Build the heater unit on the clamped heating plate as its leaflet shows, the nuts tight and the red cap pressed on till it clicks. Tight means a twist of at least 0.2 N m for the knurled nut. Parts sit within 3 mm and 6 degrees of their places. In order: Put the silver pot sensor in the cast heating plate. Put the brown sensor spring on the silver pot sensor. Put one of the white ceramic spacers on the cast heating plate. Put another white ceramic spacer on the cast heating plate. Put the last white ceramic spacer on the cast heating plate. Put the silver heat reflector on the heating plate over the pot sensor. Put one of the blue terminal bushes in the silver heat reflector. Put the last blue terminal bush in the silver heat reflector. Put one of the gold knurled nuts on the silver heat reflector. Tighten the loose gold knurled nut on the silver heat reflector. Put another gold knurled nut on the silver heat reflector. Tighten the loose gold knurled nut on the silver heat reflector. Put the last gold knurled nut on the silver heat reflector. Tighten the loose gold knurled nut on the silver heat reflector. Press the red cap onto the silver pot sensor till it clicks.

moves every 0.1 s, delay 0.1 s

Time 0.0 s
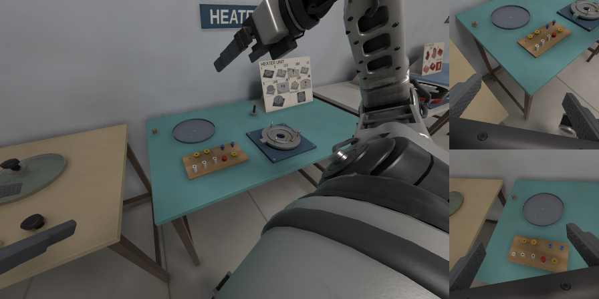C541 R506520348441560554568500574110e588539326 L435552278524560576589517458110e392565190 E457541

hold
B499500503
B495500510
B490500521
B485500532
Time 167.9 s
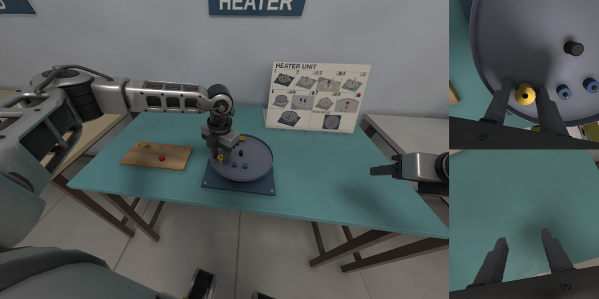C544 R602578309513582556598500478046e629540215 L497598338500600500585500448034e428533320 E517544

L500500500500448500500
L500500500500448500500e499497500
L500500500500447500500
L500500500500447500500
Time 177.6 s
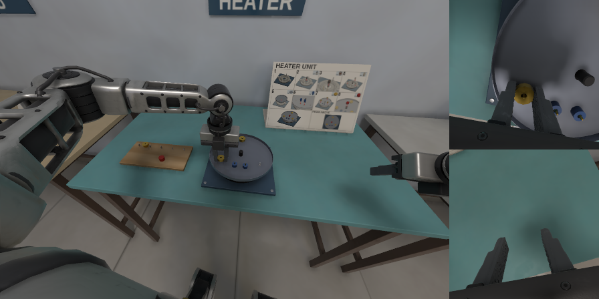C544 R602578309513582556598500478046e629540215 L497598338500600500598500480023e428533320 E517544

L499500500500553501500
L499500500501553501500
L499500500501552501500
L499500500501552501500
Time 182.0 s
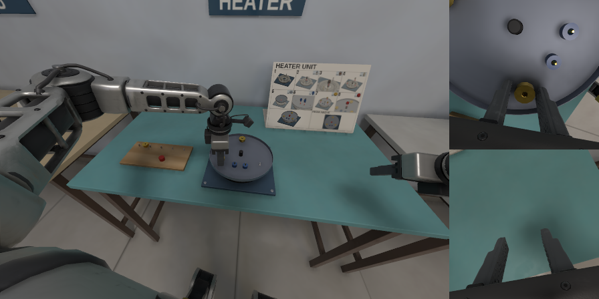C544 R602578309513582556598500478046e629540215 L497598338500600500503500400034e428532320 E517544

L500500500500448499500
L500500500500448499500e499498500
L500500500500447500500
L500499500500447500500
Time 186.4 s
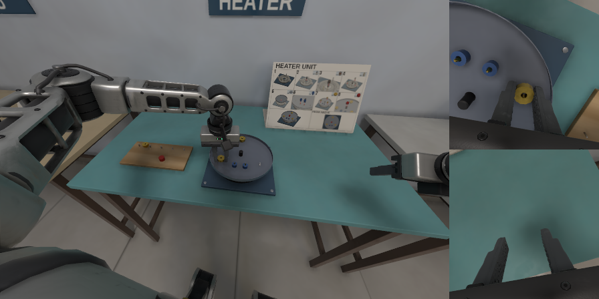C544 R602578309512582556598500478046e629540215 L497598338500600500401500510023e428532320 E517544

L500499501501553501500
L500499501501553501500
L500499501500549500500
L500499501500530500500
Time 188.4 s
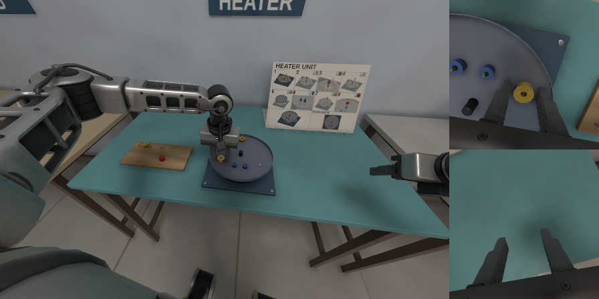C544 R602578309512582556598500478046e629540215 L497598338500600501400500506034e428532320 E517544

L500500500500448499500
L500500500500448499500
L500500500500447500500
L500500500500447500500
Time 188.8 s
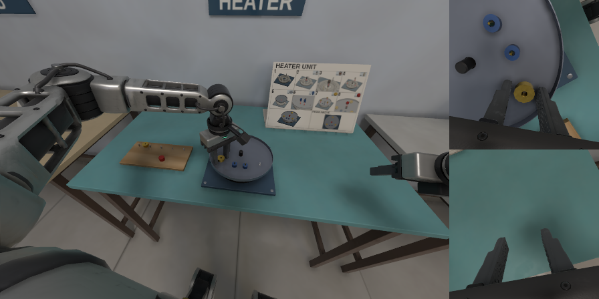C544 R602578309512582556598500478046e629540215 L497598338500600501425501434034e428532320 E517544

L500500500500448499500
L500500500500448499500e499498500
L500500500500447499500
L501499500500447500500
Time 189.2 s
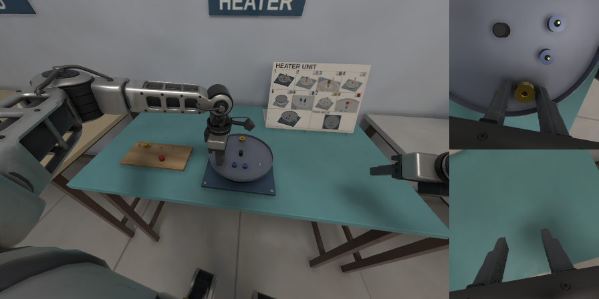C544 R602578309513582556598500478046e629540215 L497598338500600501494501400034e428532320 E517544

L500500500500448500500
L500500500500448500500
L500500500500448499500
L500500500500448499500e499497500
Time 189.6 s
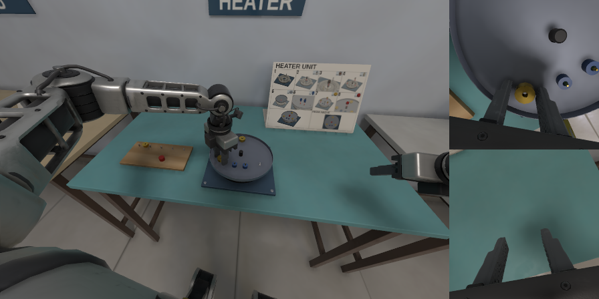C544 R602578309512582556598500478046e629540215 L497598338500600501566501425034e428533320 E517544

L500500500500447500500
L500500500500447500500
L500500500500448500500
L500500500500448500500
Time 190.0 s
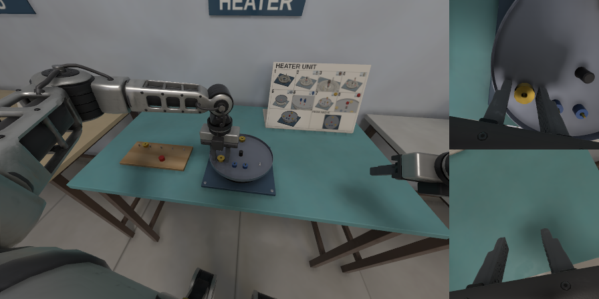C544 R602578309512582556598500478046e629540215 L497598338500600501600500494034e428532320 E517544

L500500500500447499500
L500500500500447499500
L500500500500448500500
L500500500500452500500e500499500
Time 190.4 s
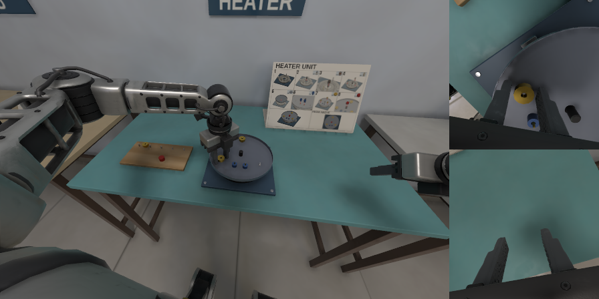C544 R602578309512582556598500478046e629540215 L497598338501600501575499566034e427534320 E517544

L500500500500469500500
hold
hold
L500500500499500500480
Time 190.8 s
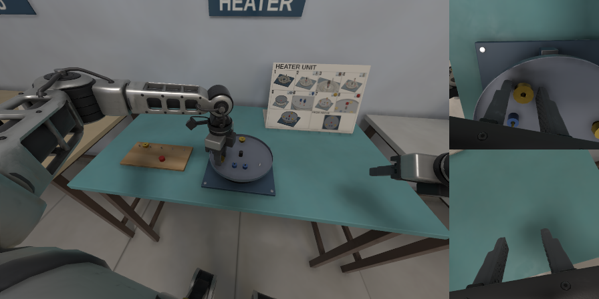C544 R602578309512582556598500478046e629541215 L497598338500600501537499593034e428534320 E517544

hold
hold
hold
L500500500500504500500
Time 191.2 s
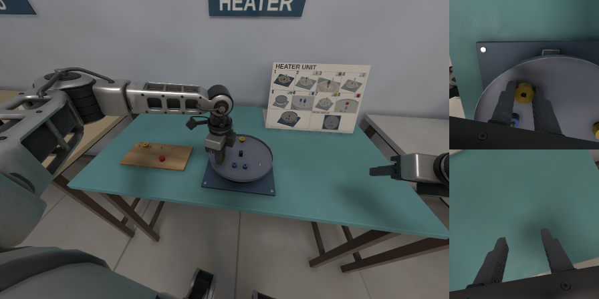C544 R602578309512582556598500478046e629541215 L497598338500600500537500593023e428534320 E517544

L500500500500523500500
L500500500500542500500
L500500500500551500500
L500500500500553500500
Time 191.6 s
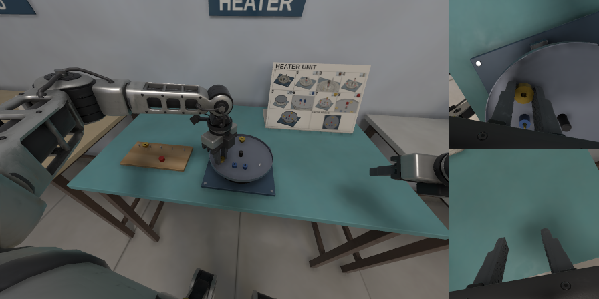C544 R602578309512582556598500478046e629541215 L497598338500600500564500576023e428534320 E517544

L500500500500554500500e499497500
L500500500500554500500
L500500500500553500500
L500500500501553500500
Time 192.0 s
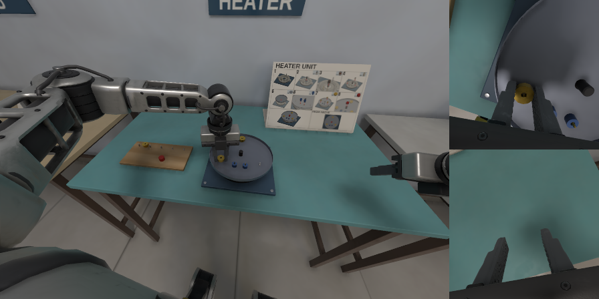C544 R602578309513582556598500478046e629540215 L497598338500600500600500497023e428533320 E517544

L499500500501554500500
L499500500500554501500
L499500500500553501500e501495501
L499500500501553501500
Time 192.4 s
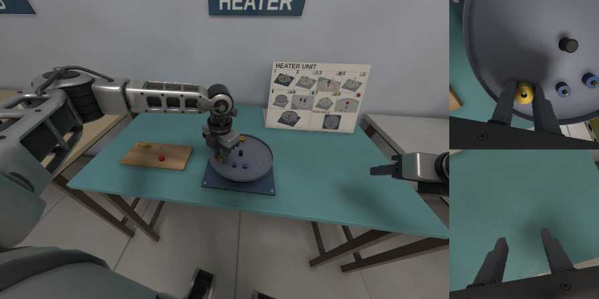C544 R602578309512582556598500478046e629540215 L497598338500600500568500426023e428533320 E517544

L499500500501553501500
L499500500500553501500
L499500501500554501500
L499500501501554501500
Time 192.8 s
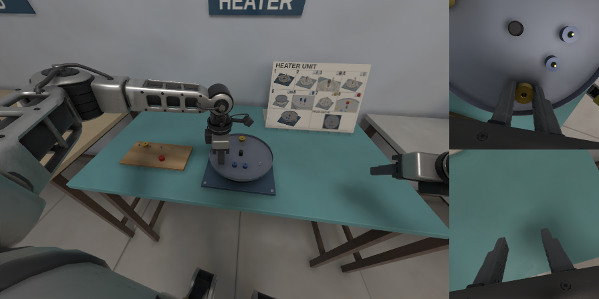C544 R602578309512582556598500478046e629540215 L497598338500600500495500400023e428532320 E517544

L498500501501553501500
L499500501501553501500
L499500501501553500500e500496501
L499500501501554500500
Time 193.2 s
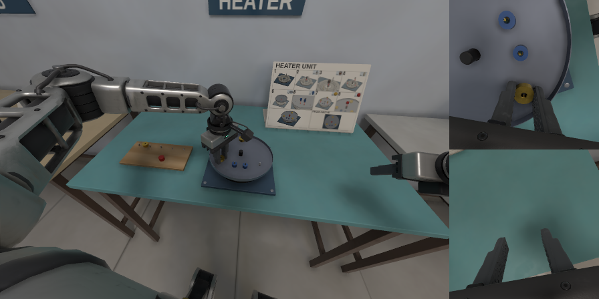C544 R602578309512582556598500478046e629540215 L497598338500600500425500434023e428532320 E517544

L499500501501554501500
L499499502501554501500
L499499502500554500500
L499499501500554500500
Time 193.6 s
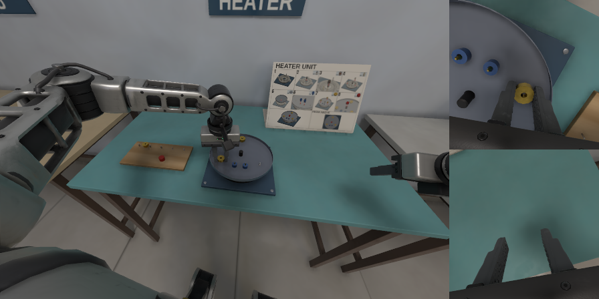C544 R602578309512582556598500478046e629540215 L497598338500600500400500497023e428532320 E517544

L500499501501555500500
L499500500501552501500
L499500500500533501500
L499500500500513501500
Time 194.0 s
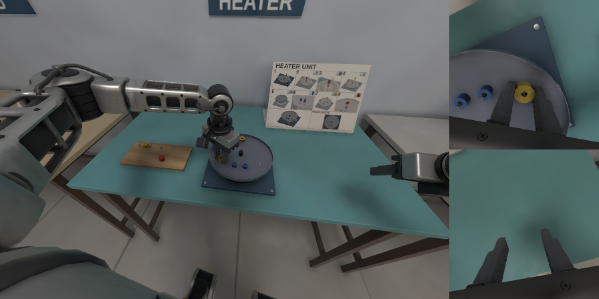C544 R602578309512582556598500478046e629540215 L497598338500600501431500572024e428532320 E517544

hold
hold
L500500501500500500511
hold
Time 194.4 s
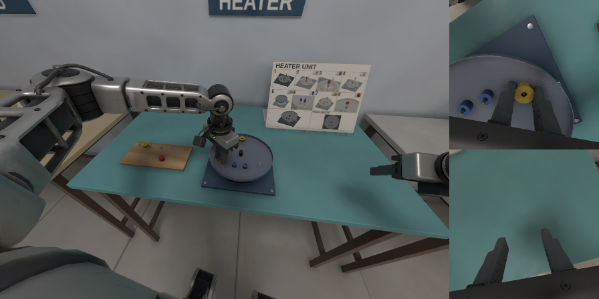C544 R602578309512582556598500478046e629540215 L497598338500600500435500576023e428532320 E517544

hold
hold
L500498500500498500500
L500493500500491500500e499494500
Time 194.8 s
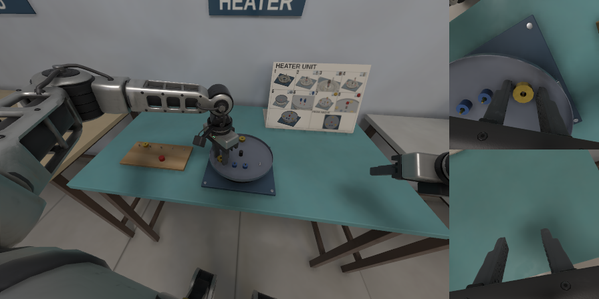C544 R602578309513582556598500478046e629540215 L497598338500600500435500576034e428532320 E517544

L500486500500482500500e498489499
L498484500500471500500
L496484501500462500500
L489486504502458501500
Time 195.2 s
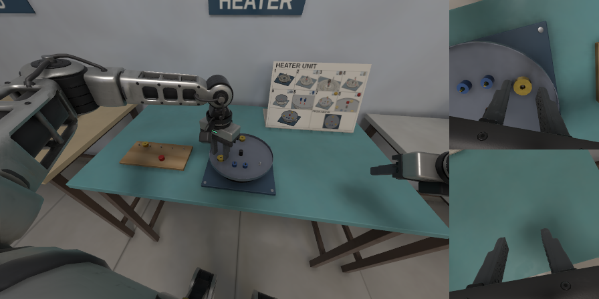C544 R602577309513582556598500478046e629540215 L496592338500600501414500550034e427529320 E517544

L481490507504457502500
L476493509505458502500
L474495509506458501504
L473497510507458501500
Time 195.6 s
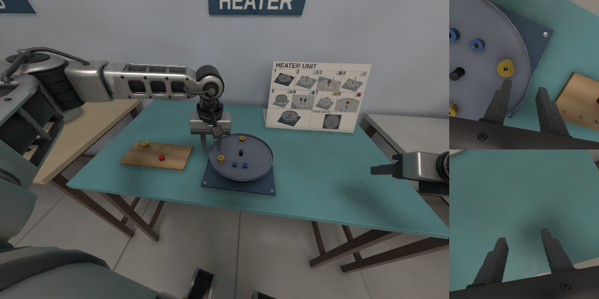C544 R602577309512582556598500478046e629540215 L488588341496600506401497489038e422526318 E517544

L473498510507458501500
L473498510508458500500e483495492
L473497510509458499500
L473498510509458498500
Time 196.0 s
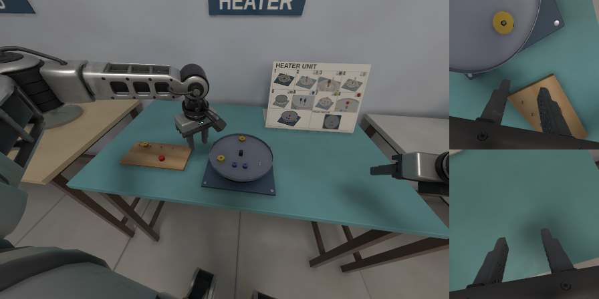C544 R602578309512582556598500478046e629541215 L476587345490599513427501432038e415526315 E517544

L473500509509458497503
L473501509509459496500
L473501510510459496496
L473503510511459495500
